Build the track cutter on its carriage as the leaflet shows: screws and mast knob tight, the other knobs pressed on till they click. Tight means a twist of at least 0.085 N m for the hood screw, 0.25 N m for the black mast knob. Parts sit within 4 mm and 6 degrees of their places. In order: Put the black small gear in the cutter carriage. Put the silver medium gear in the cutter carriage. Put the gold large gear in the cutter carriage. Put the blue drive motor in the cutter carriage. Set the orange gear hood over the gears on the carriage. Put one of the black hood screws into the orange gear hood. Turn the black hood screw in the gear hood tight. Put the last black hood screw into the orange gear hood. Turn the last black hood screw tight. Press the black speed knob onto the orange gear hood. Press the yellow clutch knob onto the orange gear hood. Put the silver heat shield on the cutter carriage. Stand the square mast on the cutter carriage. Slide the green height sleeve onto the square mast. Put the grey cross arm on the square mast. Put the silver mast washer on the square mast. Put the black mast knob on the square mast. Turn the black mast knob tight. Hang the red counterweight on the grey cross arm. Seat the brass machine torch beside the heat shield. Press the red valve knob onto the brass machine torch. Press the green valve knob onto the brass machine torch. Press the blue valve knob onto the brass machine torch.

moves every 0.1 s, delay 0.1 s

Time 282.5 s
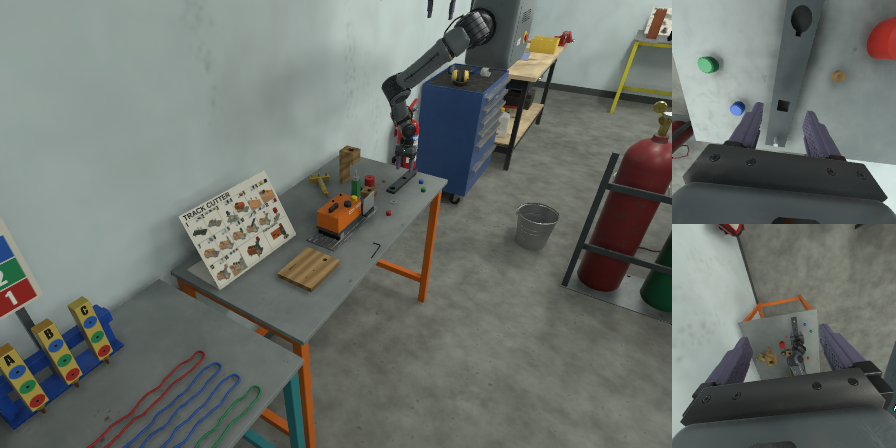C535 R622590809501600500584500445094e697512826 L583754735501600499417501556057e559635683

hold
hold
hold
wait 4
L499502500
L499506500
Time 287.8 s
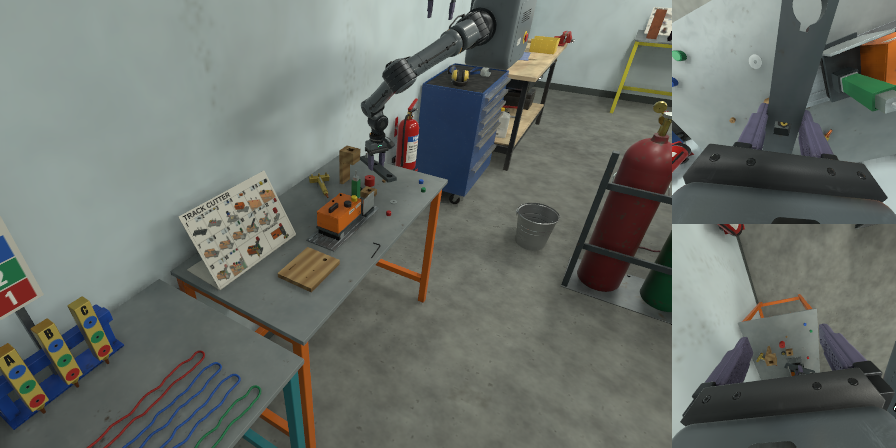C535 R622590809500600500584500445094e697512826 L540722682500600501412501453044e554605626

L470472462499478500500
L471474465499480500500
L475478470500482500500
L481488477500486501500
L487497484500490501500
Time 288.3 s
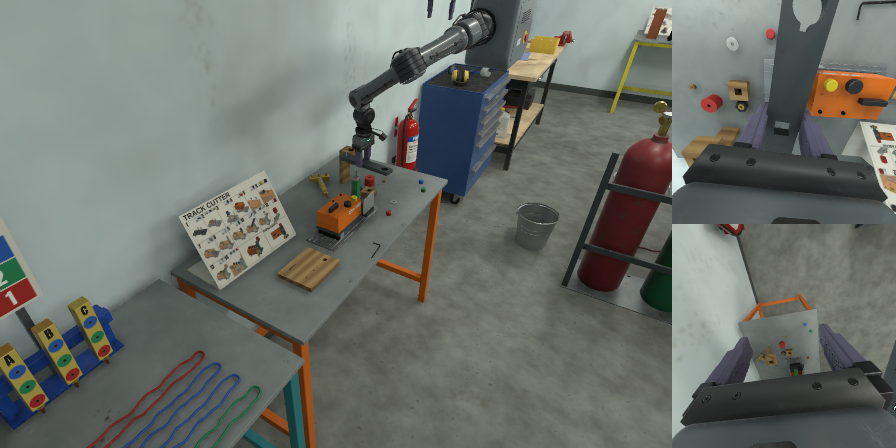C535 R622590809500600500584500445094e697512826 L525708663500600501438501422044e559594615

L494506492500495500500
L497510497
L500510500
L501505500
L500501499
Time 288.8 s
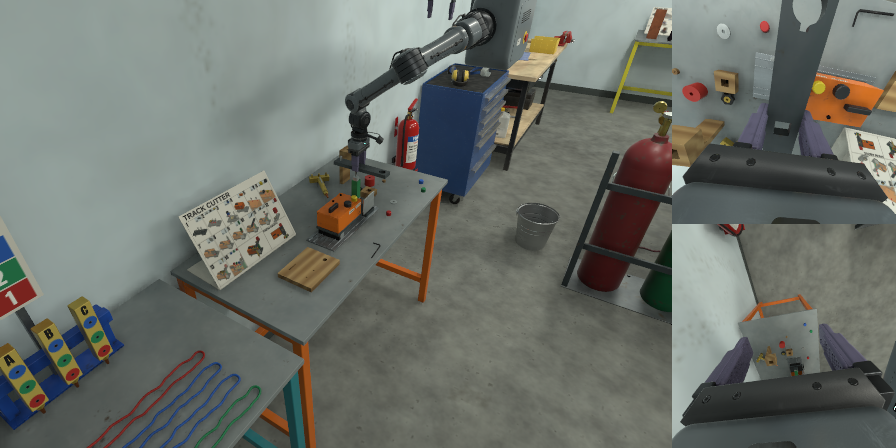C535 R622590809500600500584500445094e697512826 L521711659500600501446501416044e559595615

L499499500
hold
hold
L499500500
L499503500
L499507500
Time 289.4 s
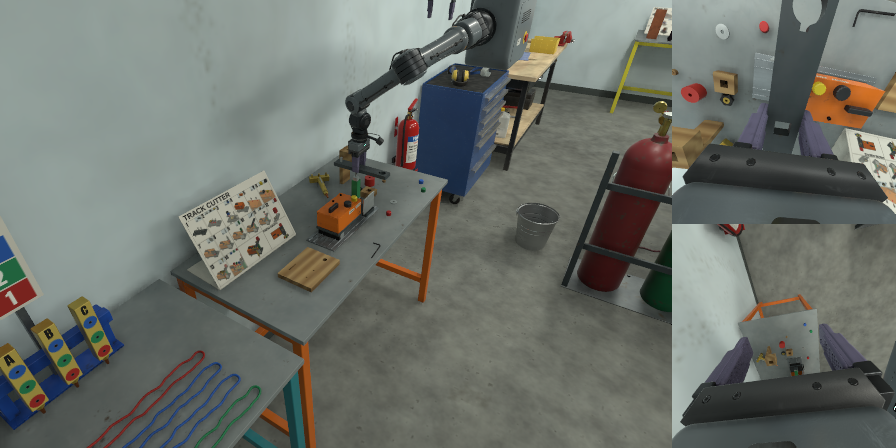C535 R622590809500600500584500445094e697512826 L521712659500600501446500416044e559596616

L499510500
L500511500499500499500
L500511499
L499507500
L499504500
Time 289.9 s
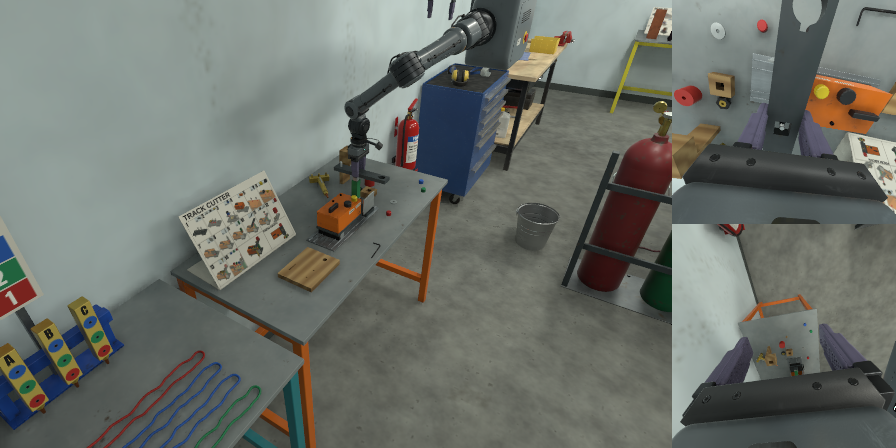C535 R622590809501600500584500445094e697512826 L521719658500600500446500416044e558599618

hold
hold
hold
L500499499
L500501499
L500503499
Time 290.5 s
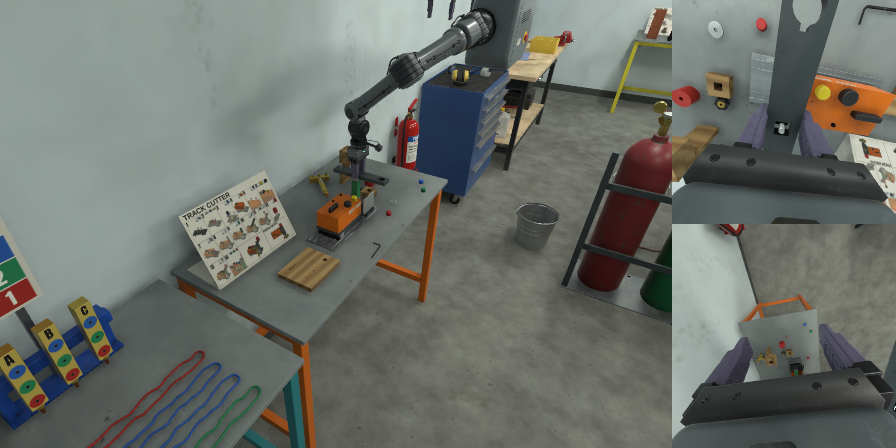C535 R622590809500600500584500445094e697512826 L521720659500600500446500416044e558599619

L500504500
L500504501
L500499500
hold
hold
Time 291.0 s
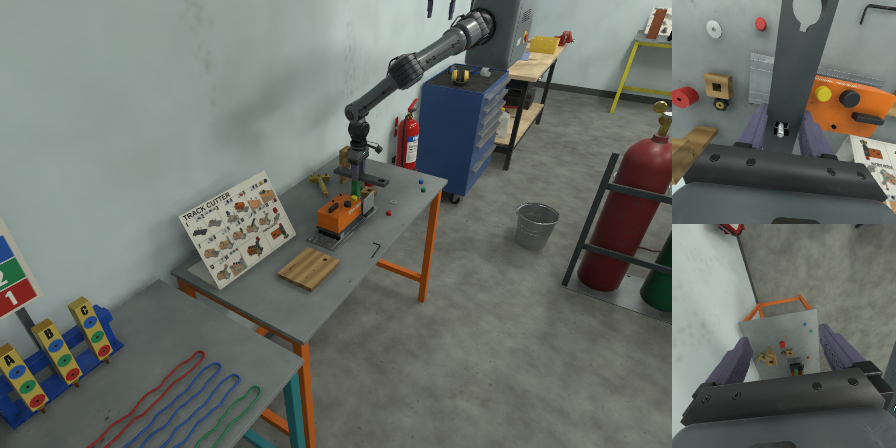C535 R622590809500600500584500445094e697512826 L521721658500600500446500416044e558600619

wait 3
L499499501
L499500501
L500501500
hold
L500501500
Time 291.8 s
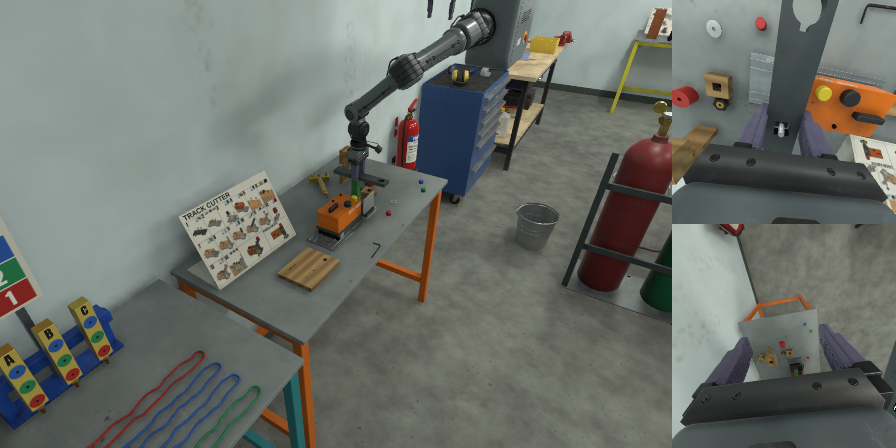C535 R622590809500600500584500445094e697512826 L521721658500600500446500416044e557600619

hold
hold
L500500500500501500500
L500499500
hold
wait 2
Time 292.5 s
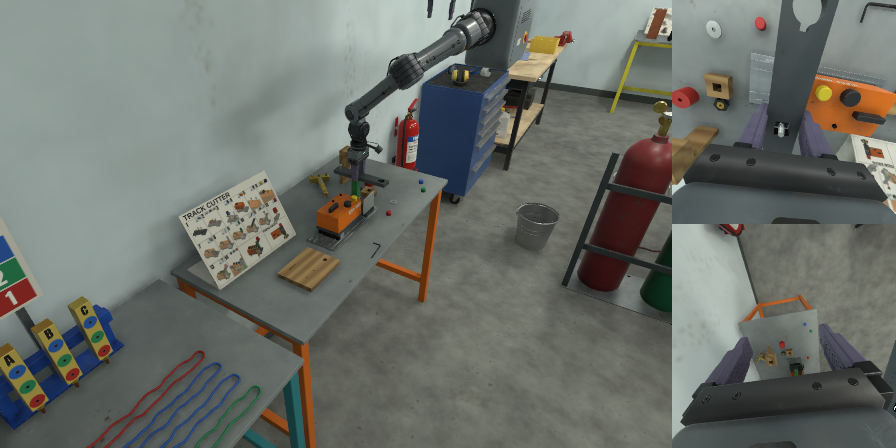C535 R622590809500600500584500445094e697512826 L521721658500600501445501417044e558600619

hold
L500499499
hold
L501500499
L501500500
L501500501
L501499502
L500500502
L498500501
hold
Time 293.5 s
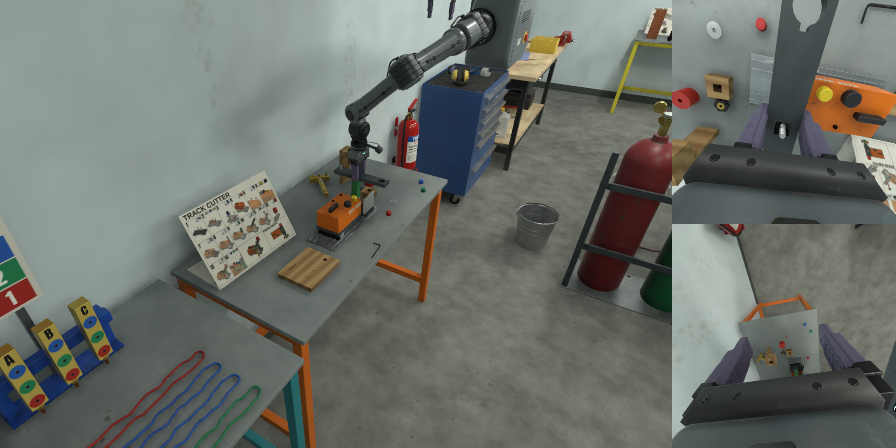C535 R622590809501600500584499445094e697512826 L521722659500600500445500417044e557601619

L497498500
L497498499
L498499498
L500500497
L501500498
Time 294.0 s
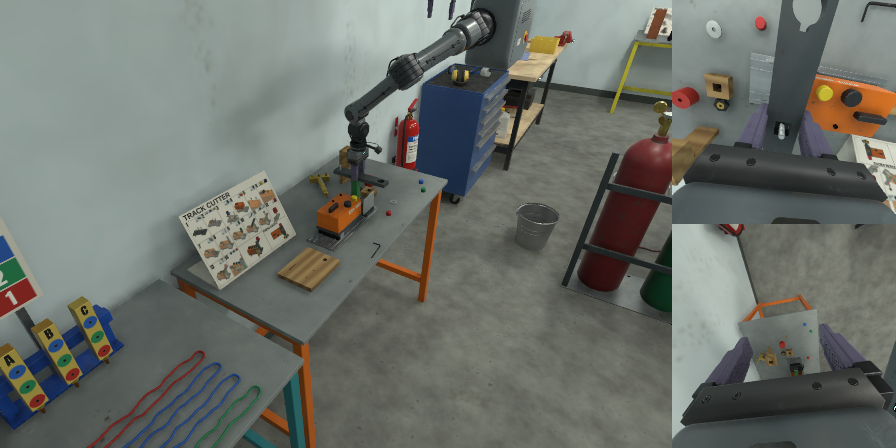C535 R622590809501600500584499445094e697512826 L521722658500600501445501417044e557601619

L502500499
L502500500
L501499501
L500499502
L499500503
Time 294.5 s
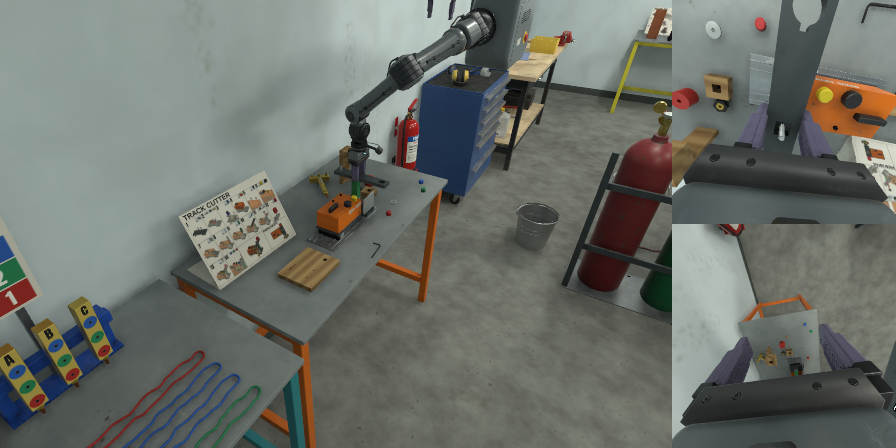C535 R622590809500600500584500445094e697512826 L521722659500600501445500417044e558601619

L497500502
L497500501
L497499499
L498499498
L500499498
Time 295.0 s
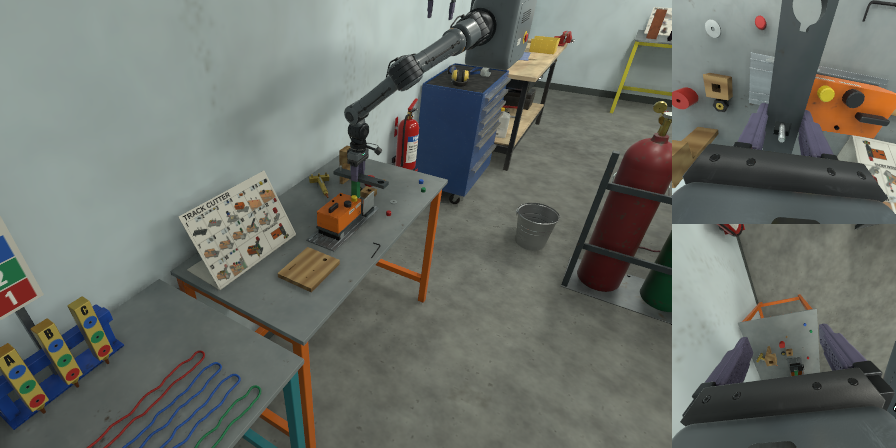C535 R622590809501600500584499445094e697512826 L521723659500600501445501417044e557601620

L501500499
hold
hold
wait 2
L499500500
L499501500
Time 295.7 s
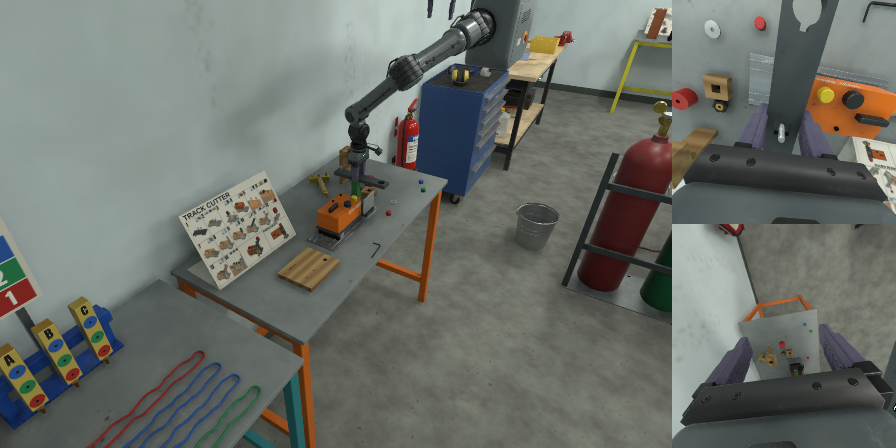C535 R622590809501600500584499445094e697512826 L521723659500600501445501417044e557602620

L499502500
L499503500499499501500
L499502500
L499501500
L499500500500500500500
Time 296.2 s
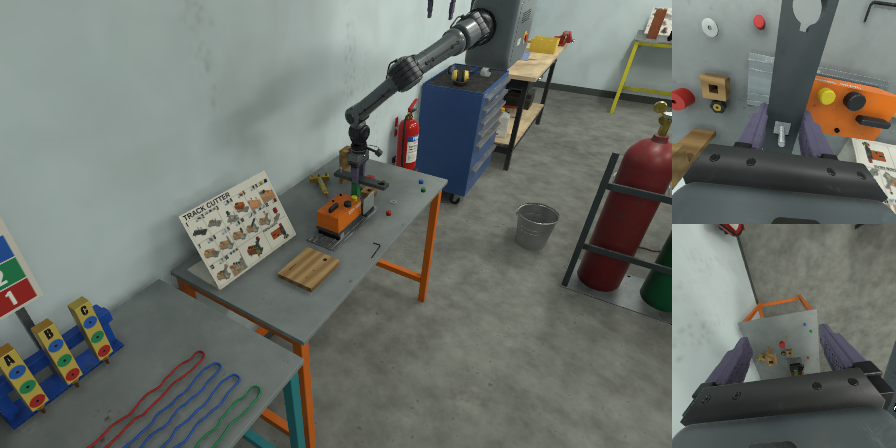C535 R622590809500600500584499445094e697512826 L521725659500600500445500416044e557602621

hold
hold
L500499500
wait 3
L499500500500500500514
L499500500500500500508
hold
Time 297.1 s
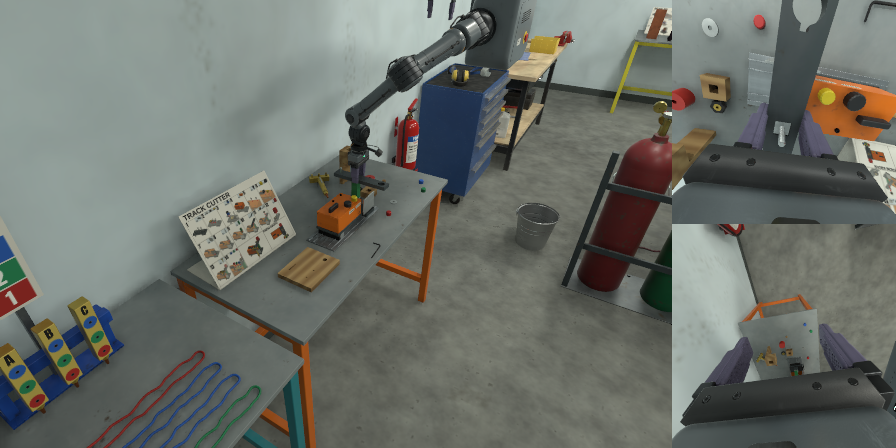C535 R622590809500600500584499445094e697512826 L521725659500600500445500416044e557602620

hold
hold
hold
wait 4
L501500500
hold
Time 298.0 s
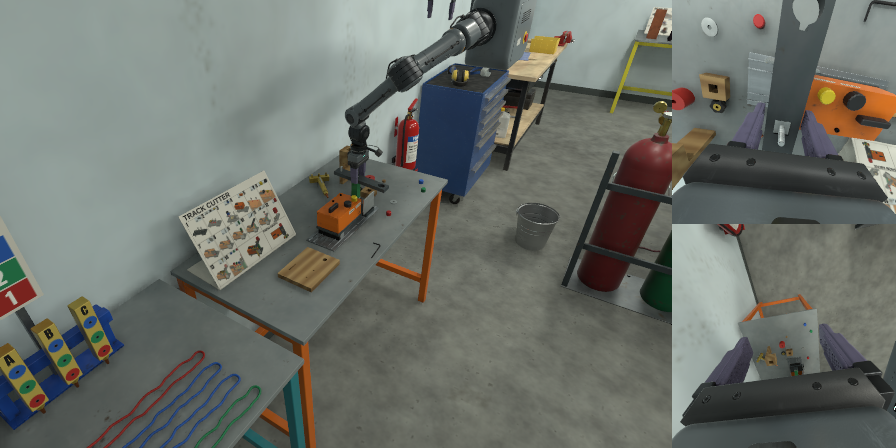C535 R622590809500600500584500445094e697512826 L521725659500600500446500416052e557602621

hold
hold
L500497500
L500492499
L499482500
L500474500
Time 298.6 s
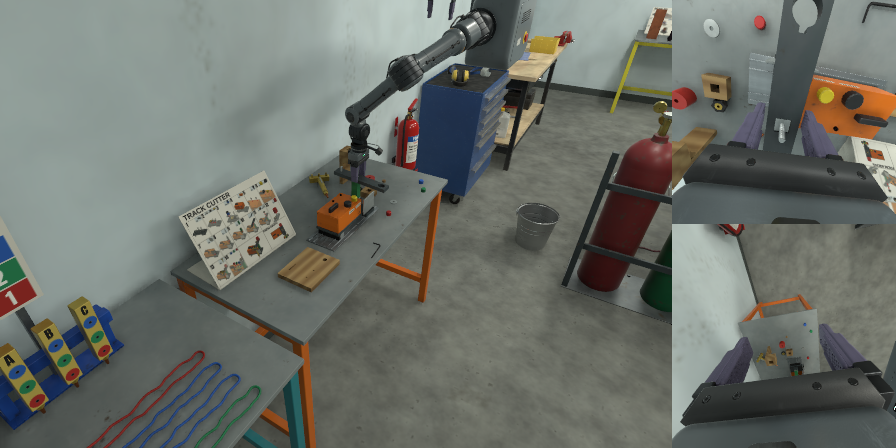C535 R622590809500600500584500445094e697512826 L521722658500600500445500416052e557602620

L503471501
L507473503
L514485508
L521499513500500499494
L530515518
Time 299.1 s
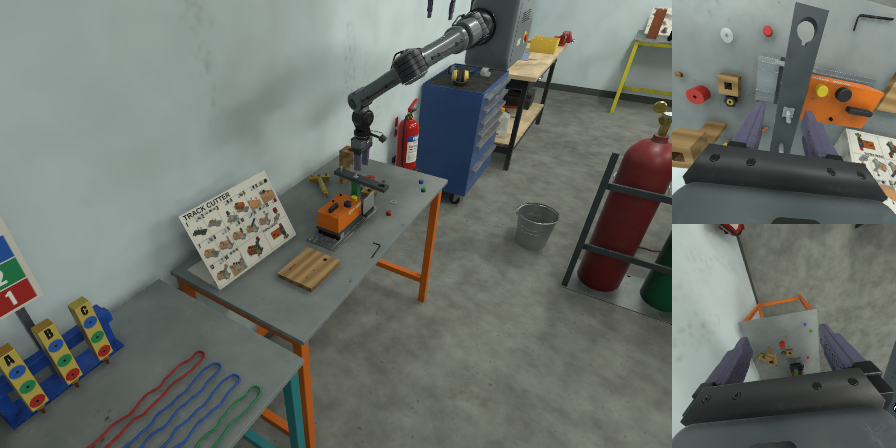C535 R622590809500600500584500445094e697512826 L525710661499600500446500416052e560595614

L535525522
L538530523500500500504
L537530522
L537530522e496520514
L537530522501500500500
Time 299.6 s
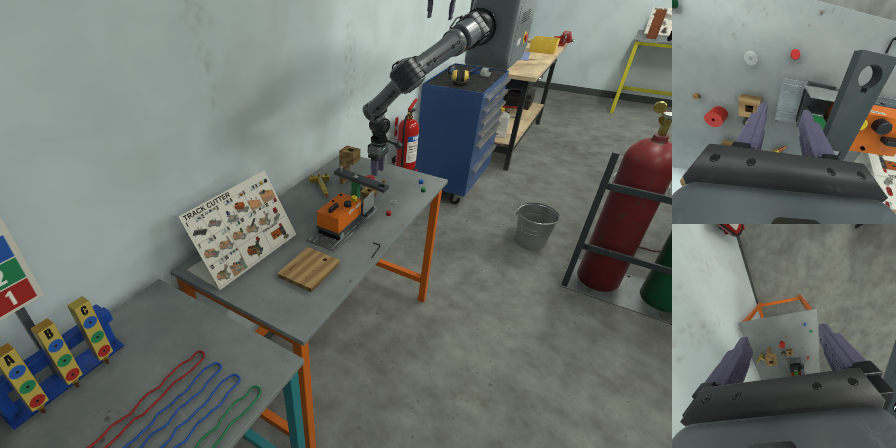C535 R622590809501600500584499445094e697512826 L545725672500600500446500416046e559603619

L535529522
L535531520
L529531517
L522531513
L513532507
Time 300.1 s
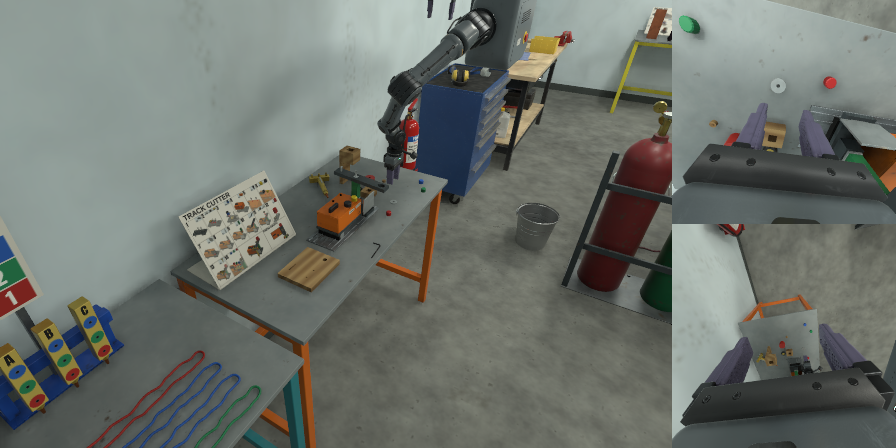C535 R622590809501600500584500445094e697512826 L564743684500600500446500416046e559620630

L506532503e503519516
L502530500e503516515
L500526501e504514513
L500519500
L500511500
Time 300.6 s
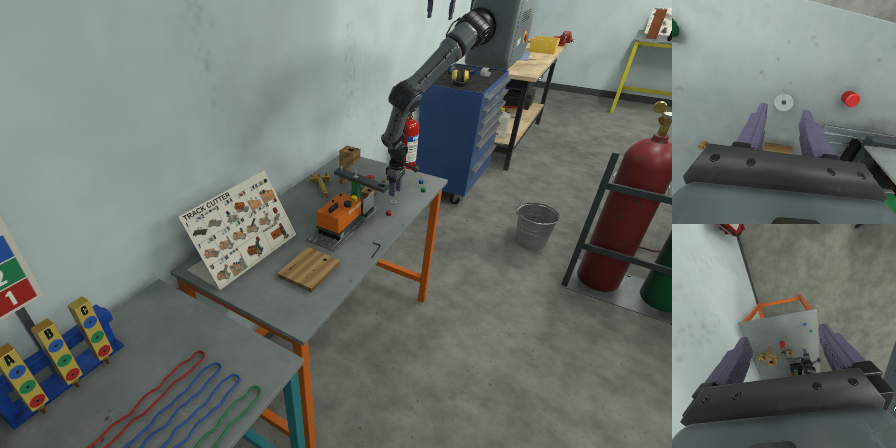C535 R622590809500600500584500445094e697512826 L565758685500600501446501416046e561628637

L500505499
hold
hold
hold
L499503500
L499506501
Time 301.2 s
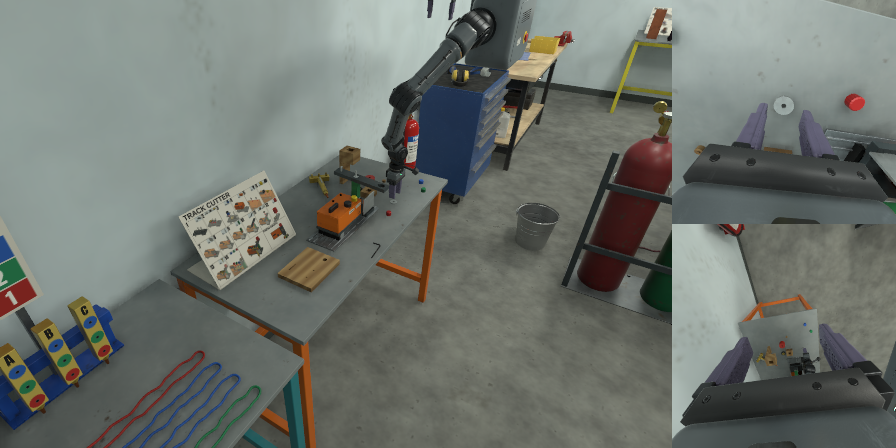C535 R622590809500600500584500445094e697512826 L565760684500600501446500416046e562630638

L499511501
L499515500
L499515500
L499511500
L499507501
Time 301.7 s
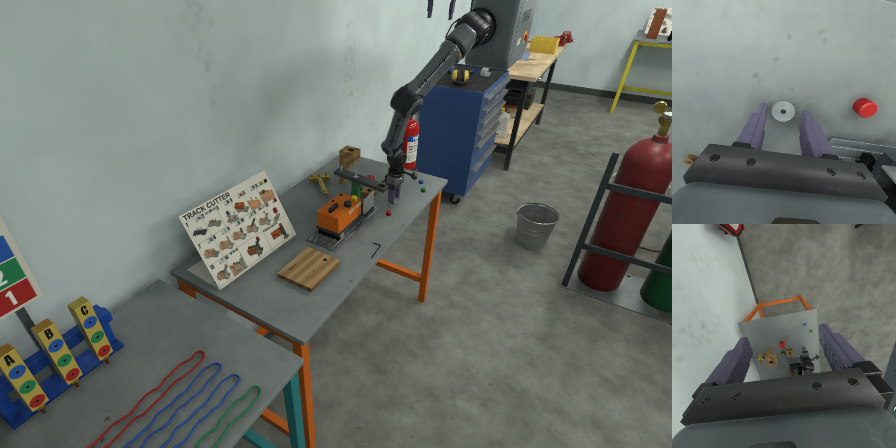C535 R622590809500600500584500445094e697512826 L565767685500600501446500416046e564633641

L500504500
L501503500
L500504500
L500504500
L500503500
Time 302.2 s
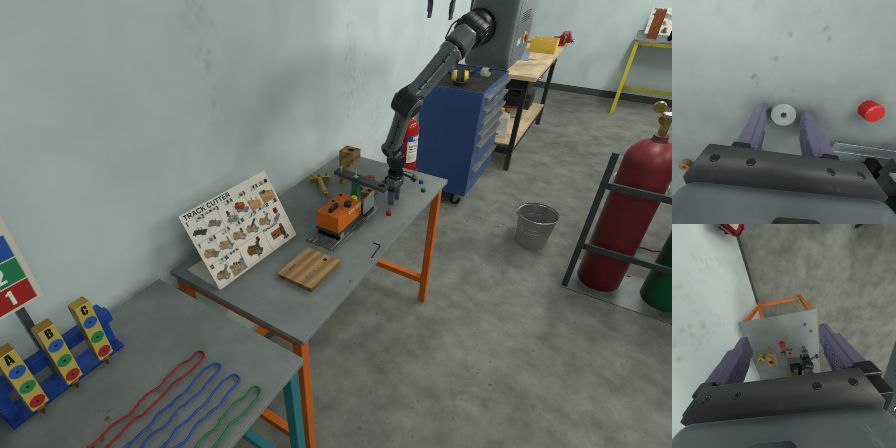C535 R622590809500600500584500445094e697512826 L565769685500600501446500416046e564635643

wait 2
L500500500
hold
L500500500500500500460
L500500500500500500460
L500500500500500500460
L500500500500500500460
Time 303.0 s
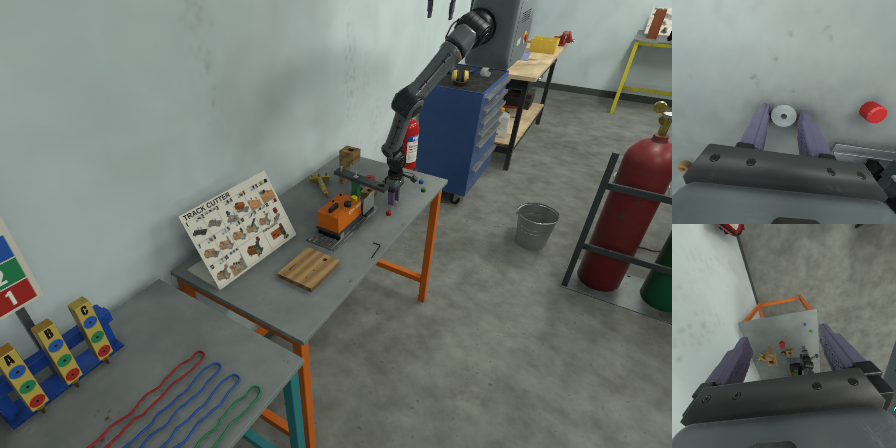C535 R622590809500600500584500445094e697512826 L565770685500600501446500416034e565636644

hold
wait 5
L500497500
L500493500
L500486500
L499481500
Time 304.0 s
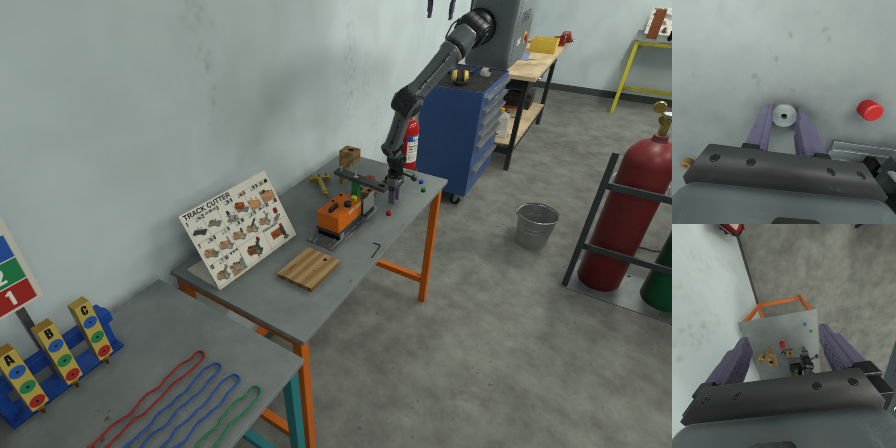C535 R622590809500600500584500445094e697512826 L565768685500600501446500416033e564635643

L496475498e490483488
L492470496
L484466492
L478463488
L471460485
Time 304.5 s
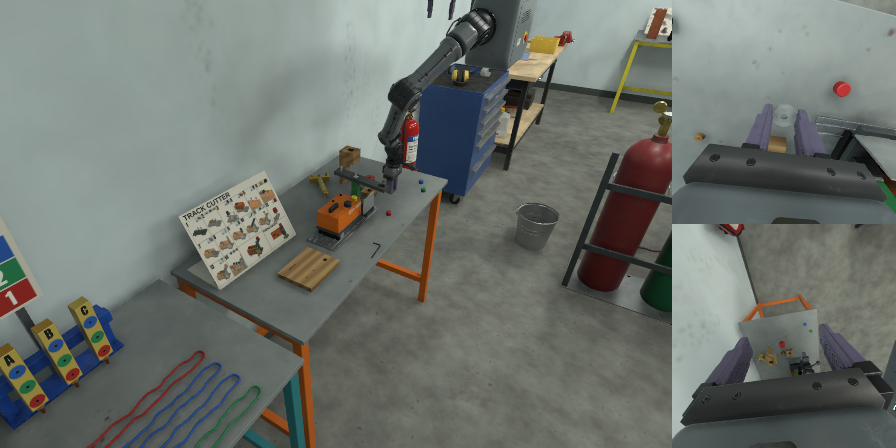C535 R622590809500600500584499445094e697513826 L560752682500600501446500416033e560625634

L468459482
L467459481
L468459481
L467459482
L466459482
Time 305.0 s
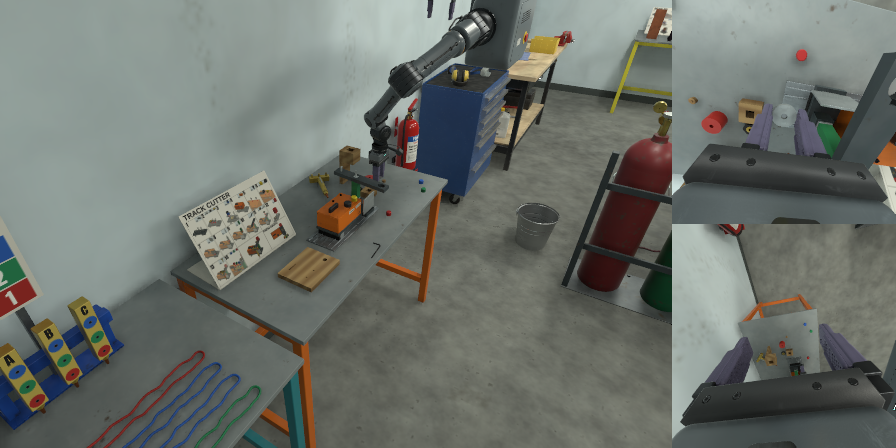C535 R622590809500600500584500445094e697513826 L542729672500600501446500416033e558608622

L466459483
L467459483
L468463484
L471470485
L479484488e498491500
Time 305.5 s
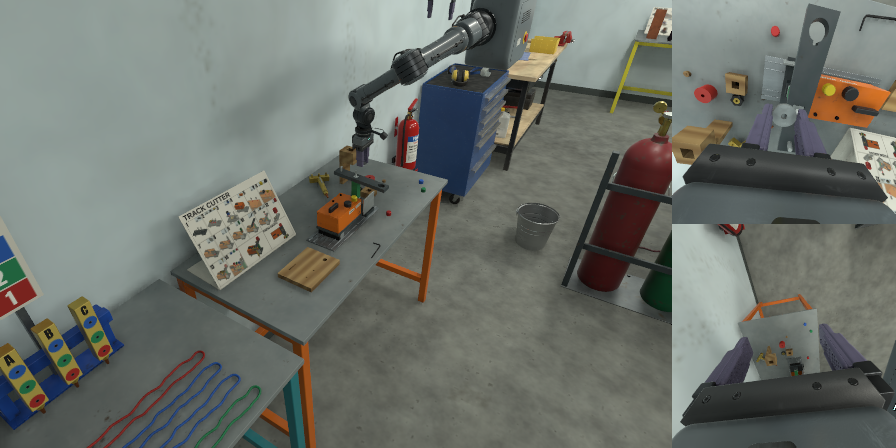C535 R622590809500600500584500445094e697513826 L523706662500600501446501416033e560594614

L486499492
L493513496
L498520498
L500517499
L500510500
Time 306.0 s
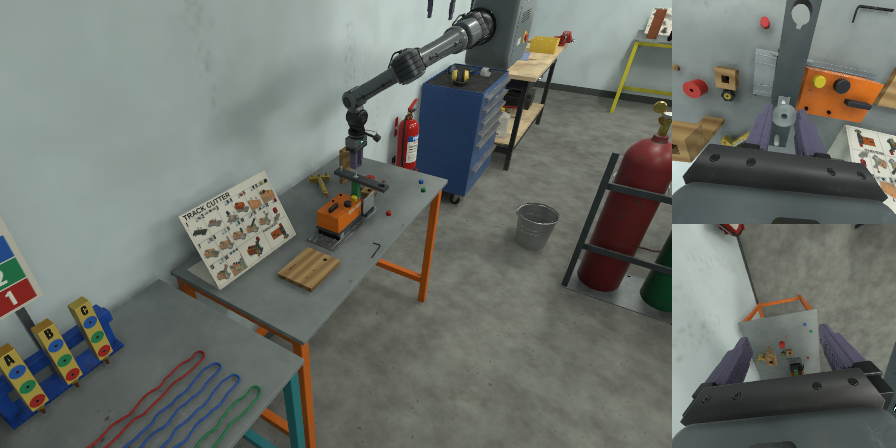C535 R622590809500600500584500445094e697512826 L519711660500600501446501416033e558596617

L500504500
hold
hold
L500502500
L499503500
L499503501500500499500
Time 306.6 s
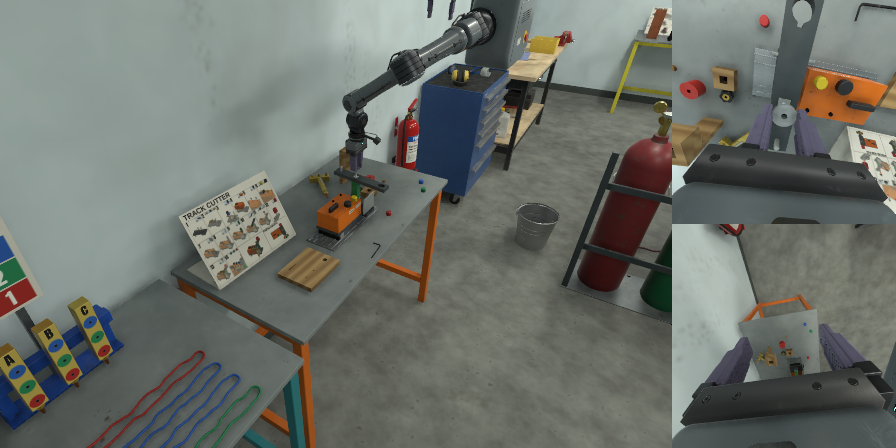C535 R622590809500600500584500445094e697512826 L519712660500600501446500416033e558597617

L499503501
L500503500
L500503499
L500502500
L500502500
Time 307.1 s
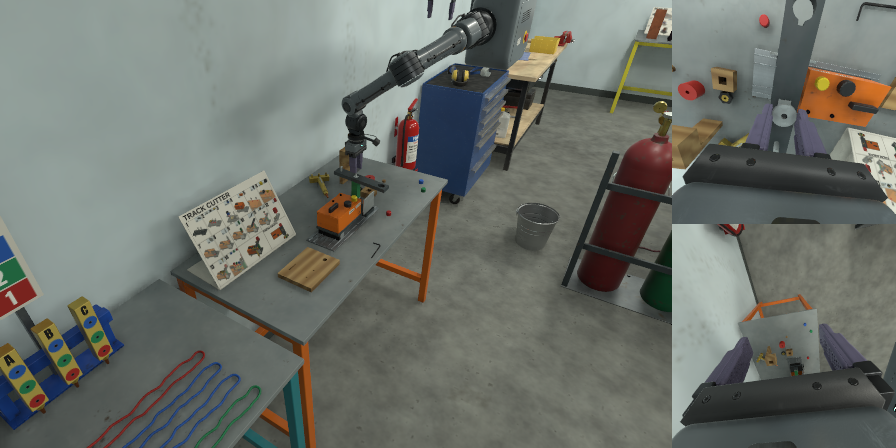C535 R622590809500600500584500445094e697512826 L518714660501600501446501416033e557598618

hold
L500500500
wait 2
L500501500
L500502500
L500504500
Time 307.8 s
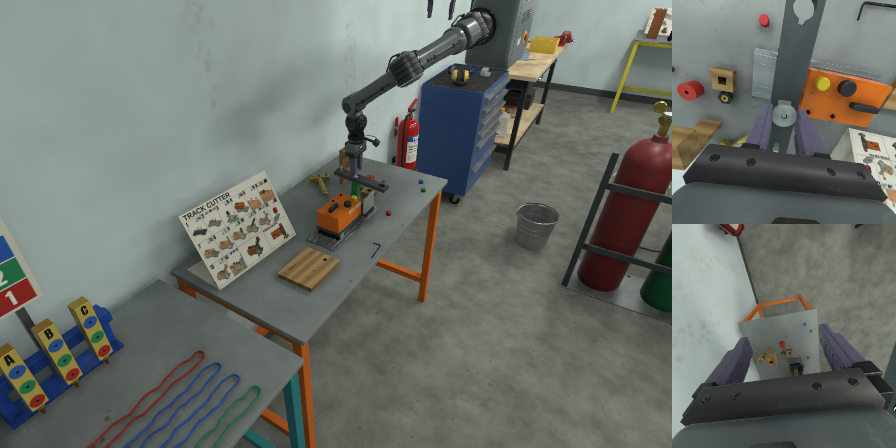C535 R622590809500600500584500445094e697512826 L518715660501600501446501416033e557598619

L500505500
L500505500
L500505500
L500505500
L500505500
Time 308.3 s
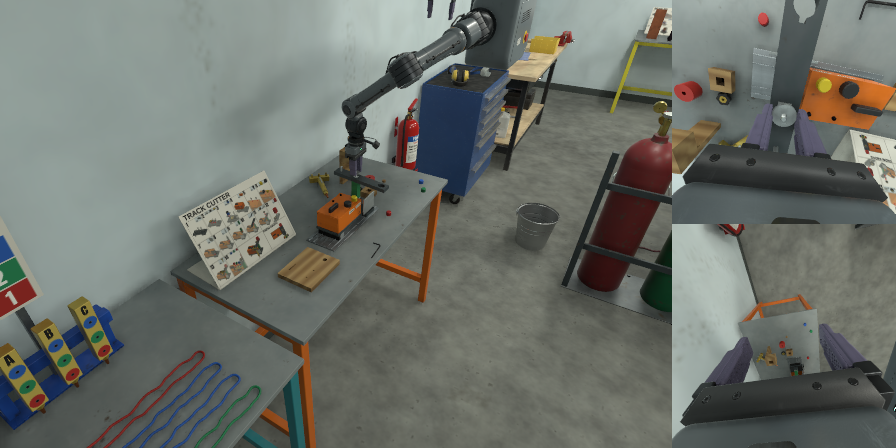C535 R622590809500600500584500445094e697512826 L518717660501600501446501416033e557599619

L500505500
L500506500
L500505500
L500504500
L500503500
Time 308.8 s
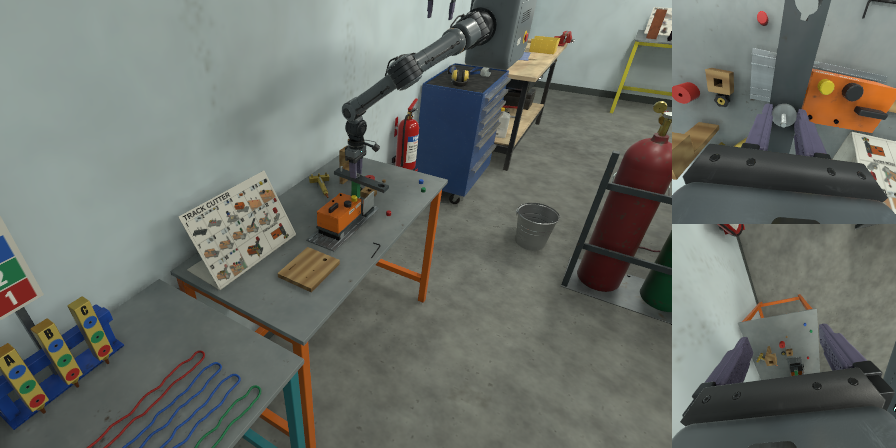C535 R622590809500600500584500445094e697512826 L518720660501600501446501416033e557601621

hold
hold
hold
L500500500500500500514
L500500500500500500513
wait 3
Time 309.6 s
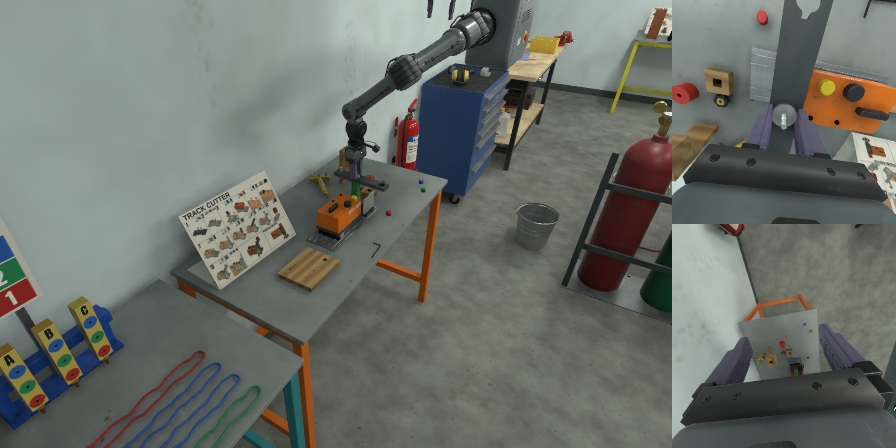C535 R622590809500600500584500445094e697512826 L518721660501600501446501416033e557602621

hold
hold
hold
L500496500
L500490500
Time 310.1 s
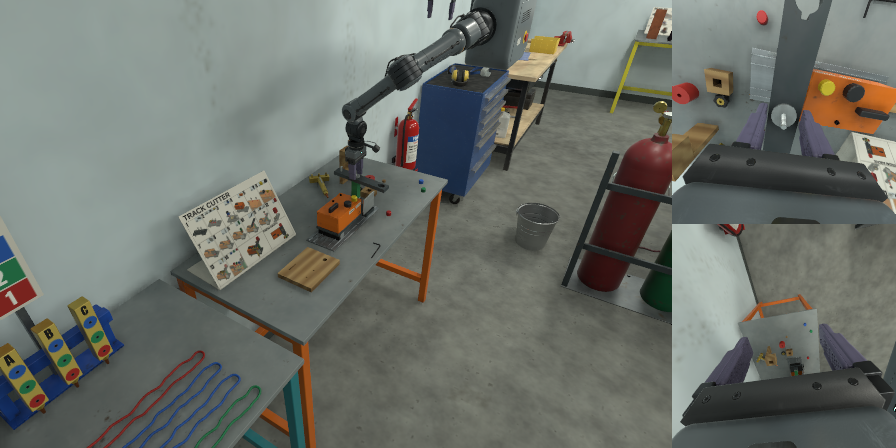C535 R622590809500600500584500445094e697512826 L519721660501600501446501416046e557602621

L499481500
L500474500
L501468501
L501468504500500500500
L501480511500500501500
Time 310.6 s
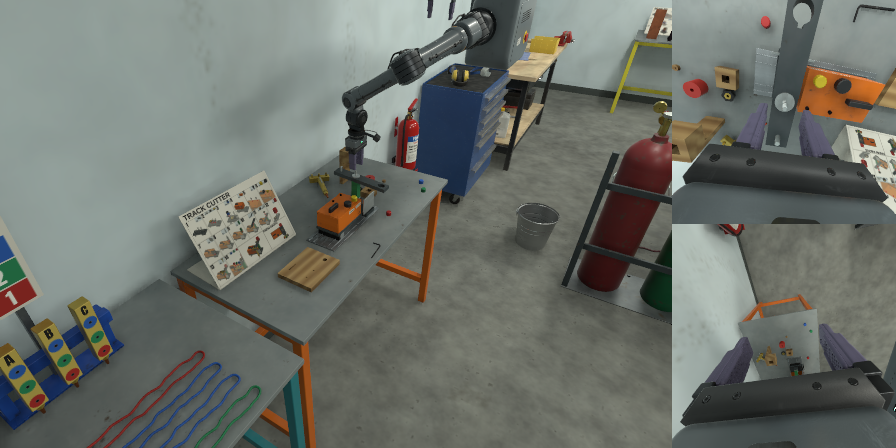C535 R622590809500600500584500445094e697512826 L519706661500600501446501416046e559594616

L502495519501500502500
L503513529502500503500
L504527535502499503503e489516519
L505534539503499504500
L503535540503499505500
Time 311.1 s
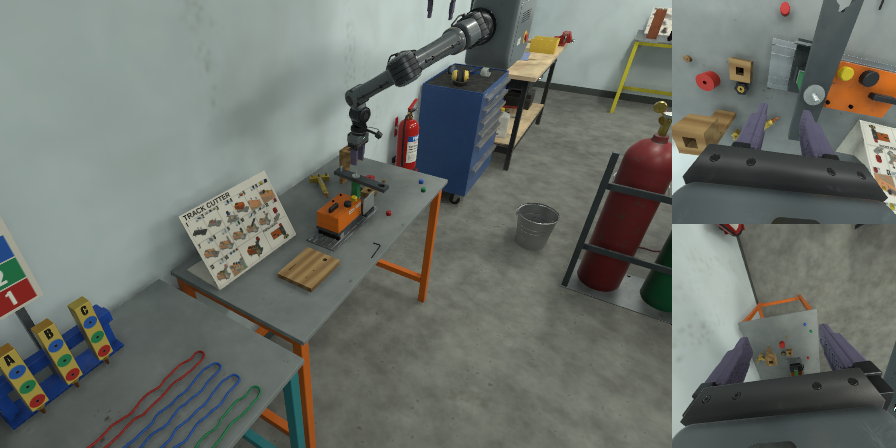C535 R622590809501600500584500445094e697512826 L520712675495600503446500416046e556598620

L505537538502499504500
L505536538503500504500
L504535538503500505500
L504535538503499505500
L504535536503499504500e499526532
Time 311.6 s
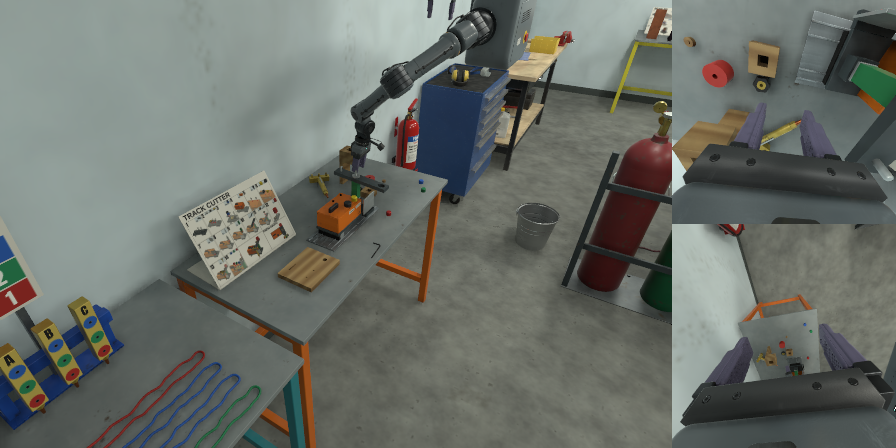C535 R622590809501600500584500445094e697512826 L522732696487599508447500415049e552613635

L503535530502499504500
L502533523
L503532514501500502500
L501529507
L500525502
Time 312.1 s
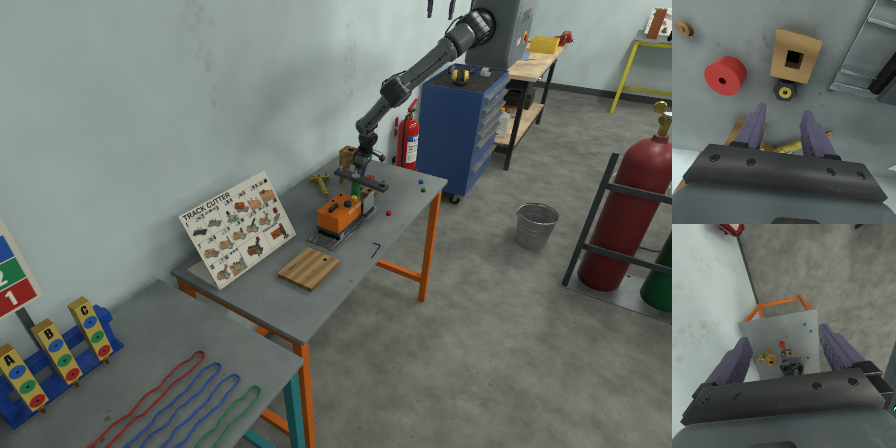C535 R622590809501600500584500445094e697512826 L524751709482598511448500415049e554627651

L500518500
L500511499
hold
L500501500
hold
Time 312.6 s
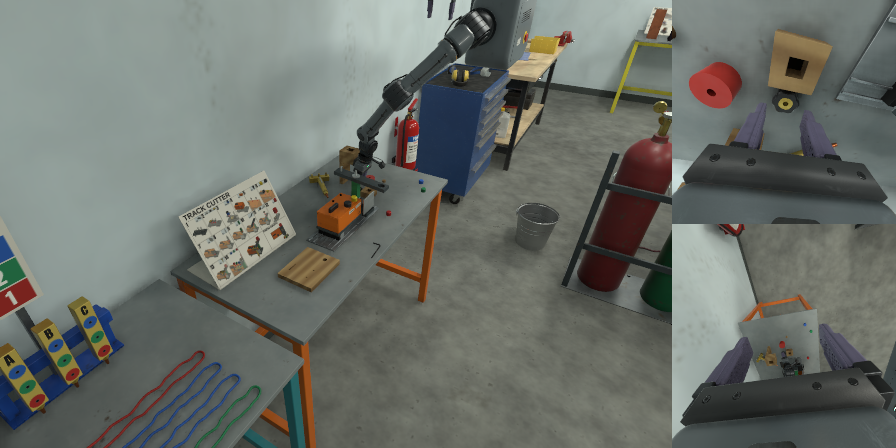C535 R622590809500600500584500445094e697512826 L524758709482598511448500415049e557632656

hold
L500502500
L499505500500499500500
L499511500500498500500
L499516501500497500500
L500517500
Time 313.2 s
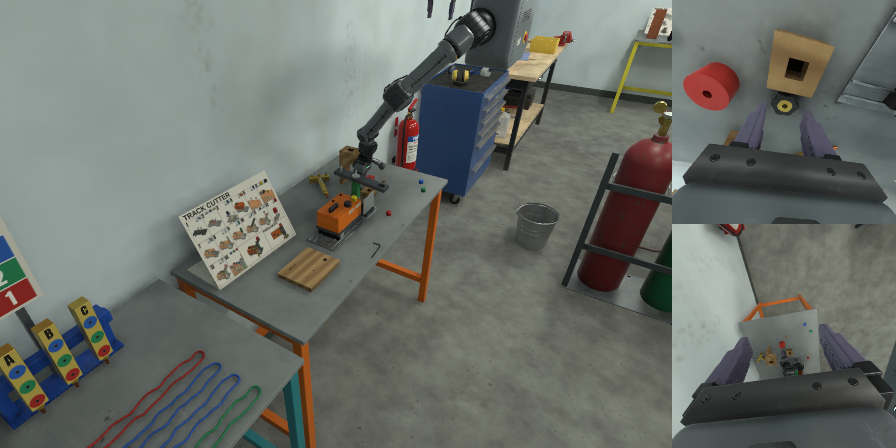C535 R622590809500600500584500445094e697512826 L524761709482598511450500413049e559635660

L500515500500498500500
L499511499
L499507500500499500500
hold
L500501500
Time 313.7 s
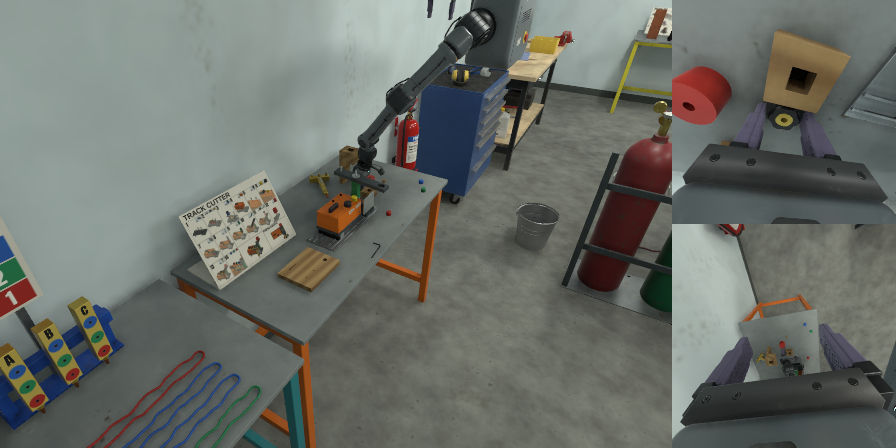C535 R622590809500600500584500445094e697512826 L523768709482598510452500412049e562639665

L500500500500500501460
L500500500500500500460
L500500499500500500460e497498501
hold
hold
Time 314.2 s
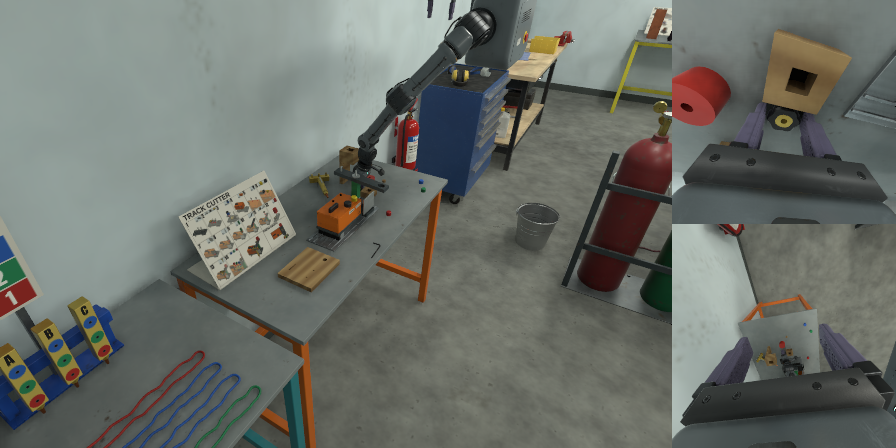C535 R622590809500600500584500445094e697512826 L523768709481598510452500412049e562639665

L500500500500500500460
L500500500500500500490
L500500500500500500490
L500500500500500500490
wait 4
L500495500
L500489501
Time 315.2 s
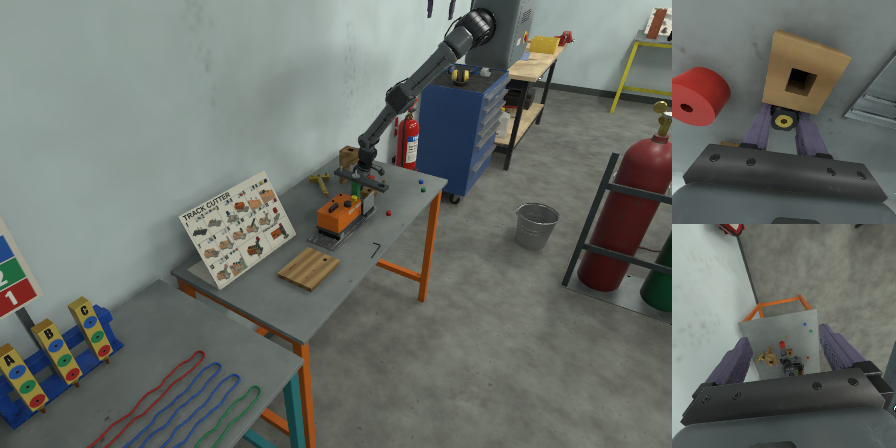C535 R622590809501600500584500445094e697512826 L524767709481598510452500412036e561638664

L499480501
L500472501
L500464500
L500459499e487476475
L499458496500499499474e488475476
